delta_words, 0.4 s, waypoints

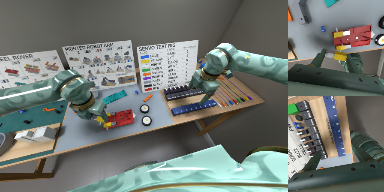R 272 393 320, 0 100 0, 23 0 -97, 97. L -210 407 195, -1 100 0, 99 1 -16, 63. Base. Camera 535, 0 78 62, 100 0 0

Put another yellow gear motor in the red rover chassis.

R right 0 tipaway 0 L right 108 down 19 away 20 tipaway 1 ccw 22 close 9 B500500500
